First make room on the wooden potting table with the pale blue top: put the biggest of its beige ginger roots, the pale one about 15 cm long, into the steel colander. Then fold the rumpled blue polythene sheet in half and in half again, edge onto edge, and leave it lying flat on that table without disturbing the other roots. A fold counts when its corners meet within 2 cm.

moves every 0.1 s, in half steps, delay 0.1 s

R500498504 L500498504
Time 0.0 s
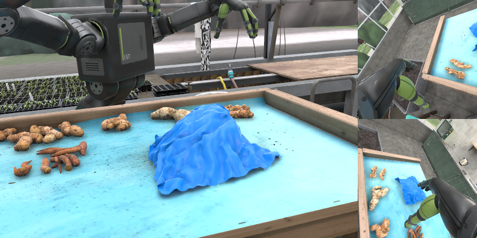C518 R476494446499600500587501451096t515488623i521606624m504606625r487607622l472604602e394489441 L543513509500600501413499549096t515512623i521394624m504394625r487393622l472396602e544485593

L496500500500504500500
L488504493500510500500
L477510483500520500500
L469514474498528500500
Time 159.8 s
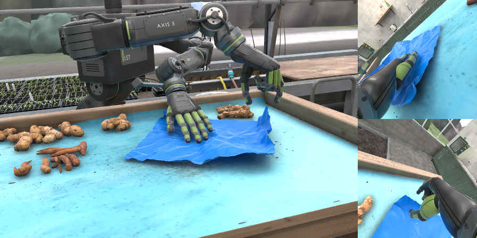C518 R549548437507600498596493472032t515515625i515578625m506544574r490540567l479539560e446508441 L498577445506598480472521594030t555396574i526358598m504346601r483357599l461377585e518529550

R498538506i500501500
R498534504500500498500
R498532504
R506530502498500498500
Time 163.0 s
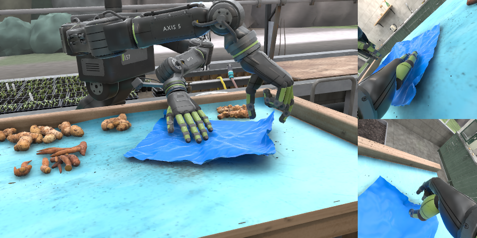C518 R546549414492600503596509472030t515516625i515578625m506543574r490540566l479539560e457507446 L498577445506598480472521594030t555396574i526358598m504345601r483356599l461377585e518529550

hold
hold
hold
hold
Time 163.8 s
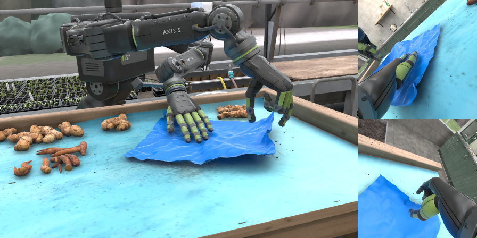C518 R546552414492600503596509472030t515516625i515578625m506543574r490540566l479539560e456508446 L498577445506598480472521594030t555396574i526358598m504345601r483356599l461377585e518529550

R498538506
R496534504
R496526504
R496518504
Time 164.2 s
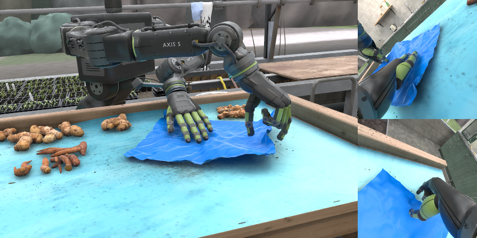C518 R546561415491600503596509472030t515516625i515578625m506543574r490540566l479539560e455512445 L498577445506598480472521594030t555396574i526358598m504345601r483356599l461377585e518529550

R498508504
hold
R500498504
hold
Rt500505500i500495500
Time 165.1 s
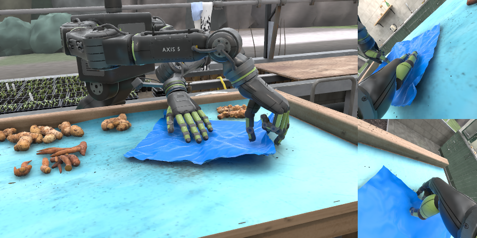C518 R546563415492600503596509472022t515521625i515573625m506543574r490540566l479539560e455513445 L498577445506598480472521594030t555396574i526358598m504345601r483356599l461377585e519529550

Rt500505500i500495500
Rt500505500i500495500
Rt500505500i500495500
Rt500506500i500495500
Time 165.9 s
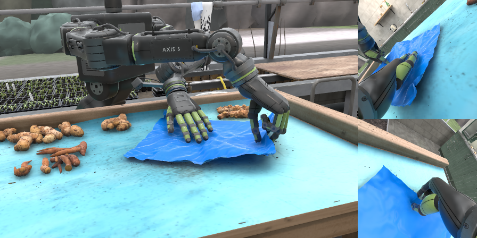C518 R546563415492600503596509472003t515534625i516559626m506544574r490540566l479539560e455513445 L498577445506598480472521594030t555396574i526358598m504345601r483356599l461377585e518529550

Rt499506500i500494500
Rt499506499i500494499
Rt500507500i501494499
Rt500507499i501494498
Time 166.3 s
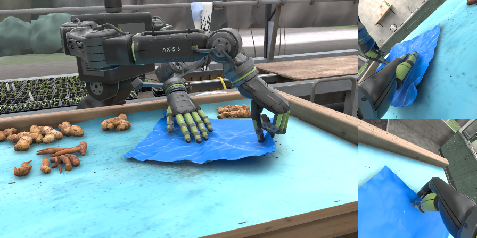C518 R546563415492600503596509472000t515540625i516554626m506544574r490540566l479539560e455513445 L498577445506598480472521594030t555396574i526358598m504345601r483356599l461377585e518529550

Rt500507499
Rt501507497i501493498
Rt501513495i502486496m500500497r500501498l500500498
Rt502519492i504480492r500500497l500500497
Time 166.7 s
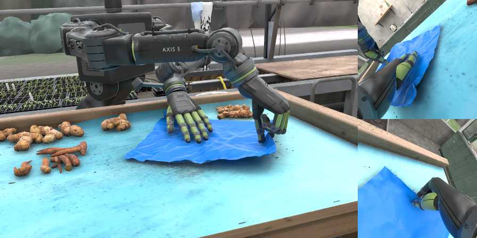C518 R546563415492600503596509472000t515541625i516554626m506544574r490540566l479539559e455513445 L498577445506598480472521594030t555396574i526358598m504345601r483356599l461377585e518529550

Rt503521492i504480492m500500497r500500497
Rm500500497r500500497l501500497
Rm500500497r500500497
Rt502521492m500500497r500500497l501501498
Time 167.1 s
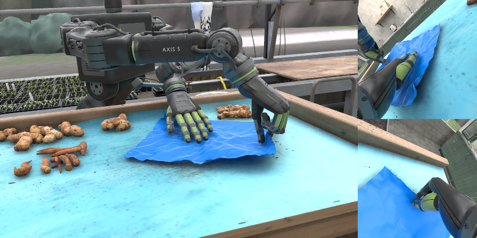C518 R546563415492600503596509472000t515540625i516552626m506544570r490540562l479539556e455513445 L498577445506598480472521594030t555396574i526358598m504345601r483356599l461377585e518529550

Rm500500497r500500497l500500498
Rm500500497l500500498
Rm500500497r500501497l500501498
Rm500500497
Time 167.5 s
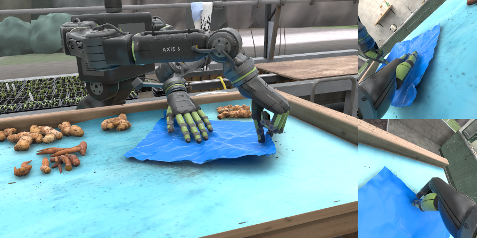C518 R546563415492600503596509472000t515540625i516552626m506544566r490540559l479540553e455513445 L498577445506598480472521594030t555396574i526358598m504345601r483356599l461377585e518529550

R498488504l500501499
R498478504498500500500m500501498r500501499l500501499
R496466506
R492462506r500501499
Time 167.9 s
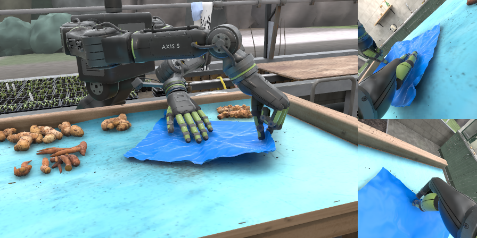C518 R546560415492600503596509472000t515540625i516552626m506545563r490541557l478541551e455513445 L498577445506598480472521594030t555396574i526358598m504345601r483356599l461377585e518529550

R490460505500500498500r499501499
R488460507r499502499
R486460507
R484462507498500498500
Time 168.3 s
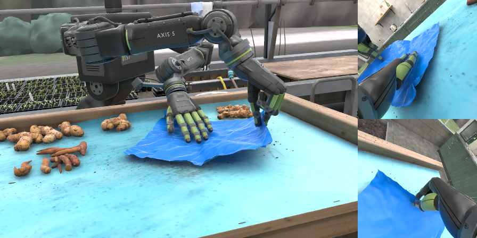C518 R544552416493600503596508472000t515540625i516552626m506545563r490543556l478541551e452509443 L498577445506598480472521594030t555396574i526358598m504345601r483356599l461377585e518529550

R481464509
R481464509e482480493
R479466509
R475468511500500498500
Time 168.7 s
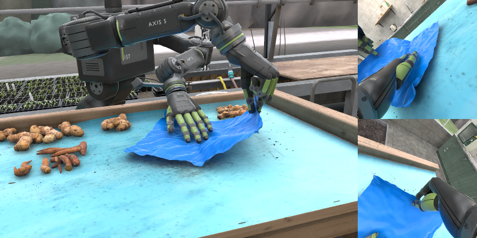C518 R540545417493600502596507472000t515540625i516552626m506545563r490543556l478541551e447506441 L498577445506598480472521594030t555396574i526358598m504346601r483356599l461377585e518529550

R473470510
R473470510
R477474511
R481480509
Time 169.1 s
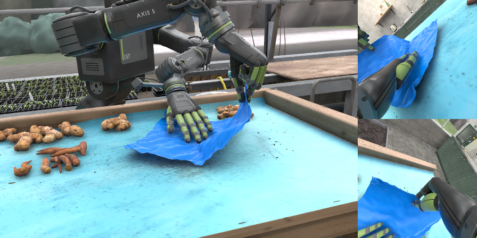C518 R534539418494600502596506472000t515540625i516552626m506545563r490543556l478541551e441504439 L498577445506598480472521594030t555396574i526358598m504345601r483356599l461377585e518529550

hold
hold
hold
hold
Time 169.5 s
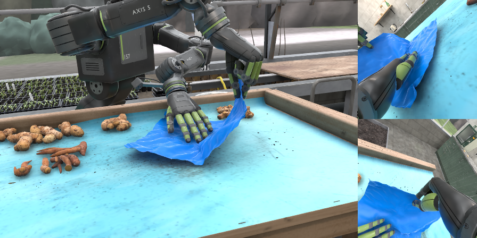C518 R533538419494600502596506472000t515540625i516552626m506545563r490543556l478541551e439503439 L498577445506598480472521594030t555396574i526358598m504345601r483356599l461377585e518529550

R498496504
hold
hold
hold
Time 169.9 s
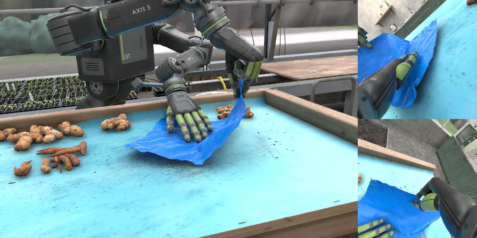C518 R533538419494600502596506472000t515540625i516552626m506545563r490543556l478541551e439503439 L498577445506598480472521594030t555396574i526358598m504345601r483356599l461377585e518528550

hold
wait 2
R492492506498500498500
R483488509498500494500
R473482510497500490500
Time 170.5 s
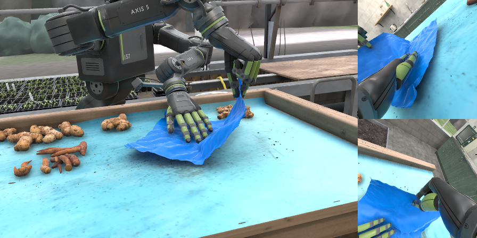C518 R532537419495600502596505472000t515540625i516552626m506545563r490543556l478541551e438503438 L498577445506598480472521594030t555396574i526358598m504345601r483356599l461377585e518528550

R465480512497500488500
R461480514495500486500
R461482516493500484500
R461484516493500482500
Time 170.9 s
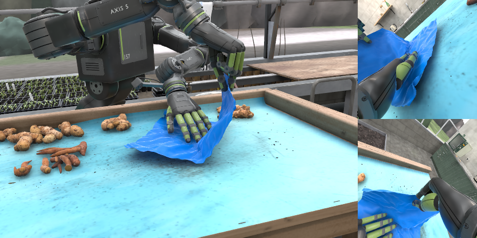C518 R525534421505600499596495472000t514540625i516552626m506545563r490543556l478541551e427504436 L498577445506598480472521594030t555396574i526358598m504346601r483356599l461377585e518528550

R459486516495500482500
R459490516495500482500
R459494516493500480500
R457498515493500480500
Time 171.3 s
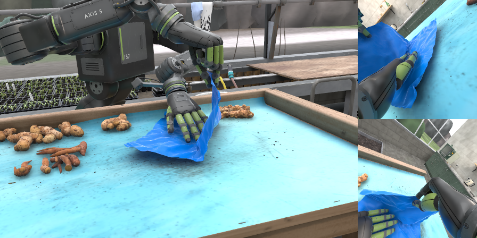C518 R517532424519598495594480472000t514540625i516552626m506545563r490543556l478541551e412506436 L498577445506598480472521594030t555396574i526358598m504345601r483356599l461377585e518528550

R459498516495500482500
R467500514495500486500
R475500513497500490500
hold
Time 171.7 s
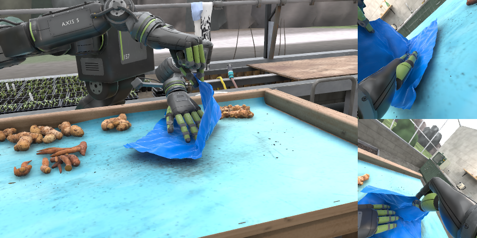C518 R509532426532594491591467473000t514540625i516552626m506545563r490543556l478541551e398509438 L498577445506598480472521594030t555396574i526358598m504345601r483356599l461377585e518529550

R496498504500498498500
hold
hold
hold
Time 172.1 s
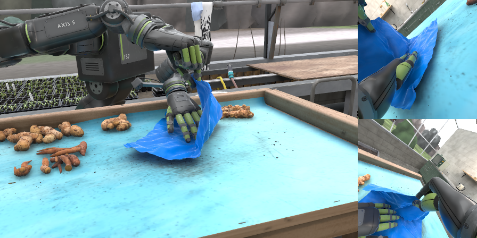C518 R508532426533594491590465474000t514540625i516552626m506545563r490543556l478541551e395509439 L498577445506598480472521594030t555396574i526358598m504346601r483356599l461377585e518529550

hold
hold
hold
hold
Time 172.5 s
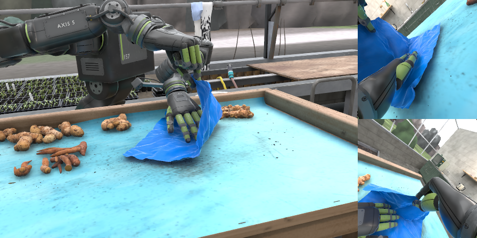C518 R508532426533594491590466474000t514540625i516552626m506545563r490543556l478541551e395509439 L498577445506598480472521594030t555396574i526358598m504345601r483356599l461377585e518529550

hold
hold
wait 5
R490500505498500494500
R475504511495500488500
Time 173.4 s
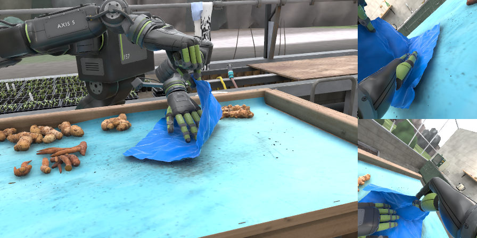C518 R508532426533594491590466474000t514540625i516552626m506545563r490543556l478541551e395509439 L498577445506598480472521594030t555396574i526358598m504346601r483356599l461377585e519529550

R463508514493502484500
R457512517493500480500
R457516517493500482500
R459518516495500486500
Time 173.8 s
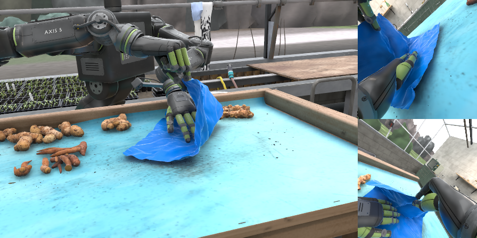C518 R502534428544589487585454475000t514540625i516552626m506545563r490543556l478541551e384509443 L498577445506598480472521594030t555396574i526358598m504346601r483356599l461377585e519529550

R469518514499498490500
R477514513
R487506509
hold
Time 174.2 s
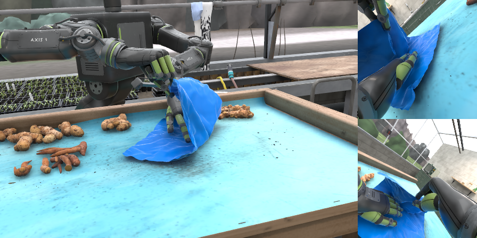C518 R495538430551585486581447476000t514540625i516552626m506545563r490543556l478541551e375508448 L498577446506598480472521594030t555396574i526358598m504346601r483356599l461377585e518529550

R500498504
hold
hold
hold
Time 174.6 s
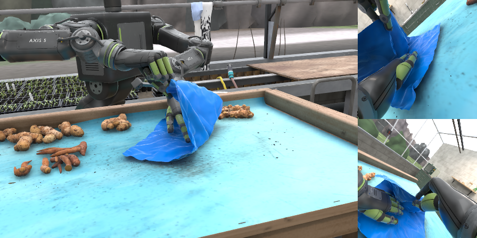C518 R495539430551585486582447476000t514540625i516552626m506545563r490543556l478541551e374508448 L498577445506598480472521594030t555396574i526358598m504346601r483356599l461377585e518529550

hold
hold
L500492506
L499484512502502500500
R500496504498500500500 L503480524502508500500
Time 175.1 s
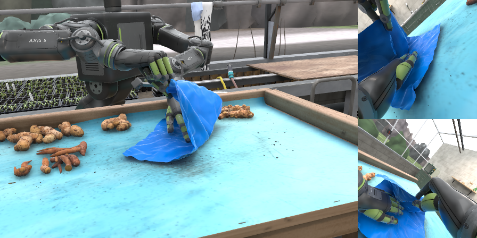C518 R495539430551585486582447476000t514540625i516552626m506545563r490543556l478541551e374508448 L498577446506598480472521594030t555396574i526358598m504346602r483357599l461377585e519528550

L508484537504516500500
R500498504 L513488549506522502500
L513488553506524502500
L515490551506528500500
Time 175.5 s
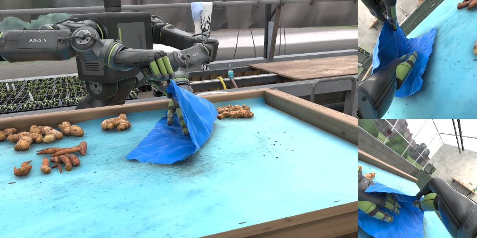C518 R495538430551585486582447477000t514540625i516552626m506545563r490543556l478541551e374508448 L499574453504598482482518597029t555396574i526358599m504346602r483357600l461377585e526527556

L517492547508530500500
L521492545508532500500
L523492543506534500500e530478532
L522496537506530500500
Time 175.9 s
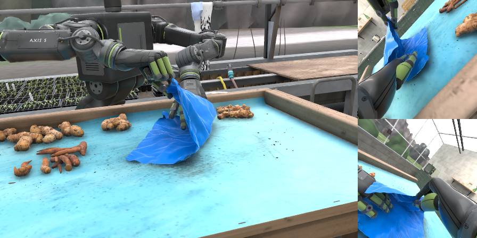C518 R495539430551585486582447477000t514540625i516552626m506545563r490543556l478541551e374508448 L503572463500599486504513599029t555396574i526358599m504346602r483357600l461377585e534524565

L518500531504524500500
L511508521502516500500
L505514514502508500500
L500510506
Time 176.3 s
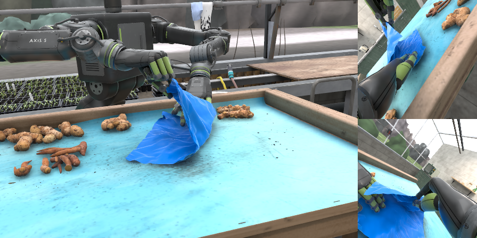C518 R495539430551585486582447477000t514540625i516552626m506545563r490543556l478541551e374508448 L506573469498599489522511597029t555396574i526358599m504346602r483357600l461377585e538522570

L500502504
hold
L500500502
L500500502
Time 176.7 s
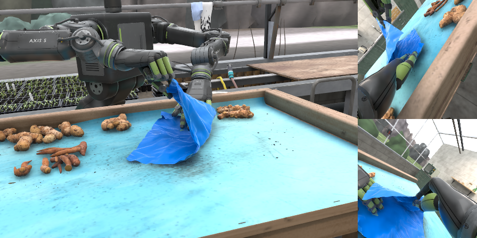C518 R495539430551585486582447477000t514540625i516552626m506545563r490543556l478541551e374508448 L507574470498599489523511597030t555396574i526358599m504345601r483357600l461377585e538523571

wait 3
R494504504
R486510503500500498500
R480516505498498498500
R476522505498496498500
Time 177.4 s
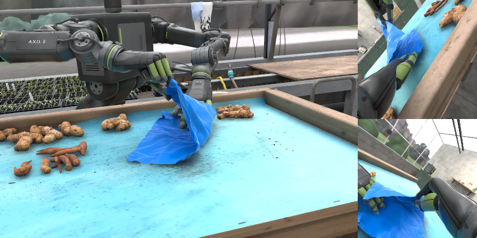C518 R493540430551585486581447476000t514540625i516552626m506545563r490543556l478541551e373508449 L507574470497599489523511597030t555396574i526358599m504345601r483357599l461377585e538523571

R476524505e477504515
R476526505500496500500
R480526505
R482528503500496500500
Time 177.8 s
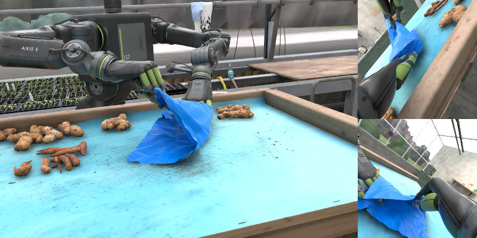C518 R488545431553584487581446479000t514540625i516552626m506545563r490543556l478541551e368508452 L507574470497599489523511597030t555396574i526358599m504345601r483357599l461377585e538524571

R486522503
R488518503
R494508506
hold
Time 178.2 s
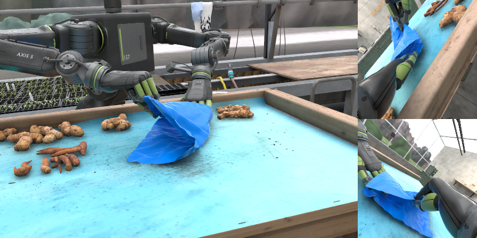C518 R485550431553584488582446480000t514540625i516552626m506545563r490543556l478541551e366508454 L507574470498599489523511597030t555396574i526358599m504345601r483357599l461377585e538523571

hold
R500498502
hold
hold
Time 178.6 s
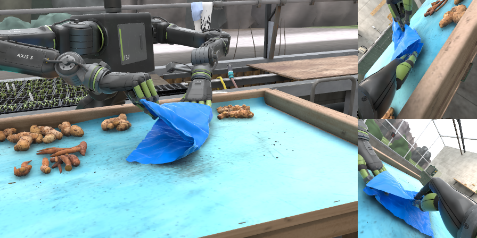C518 R485551431553584488582446480000t514540625i516552626m506545563r490543556l478541551e366508454 L507574470498599489523511597030t555396574i526358599m504345601r483357599l461377585e538523571

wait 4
R500500504
R498506504500500502500
R498514504
R496524504502500504500
R494528506502500504500
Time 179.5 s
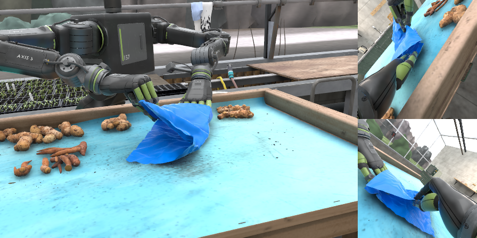C518 R484553431552584488582446480000t514540625i516552626m506545563r490543556l478541551e366508454 L507574470498599489523511597030t555396574i526358599m504345601r483357599l461377585e538523571

R494528506502500504500
R496526506500500504500
R498526506
R498524504500500502500
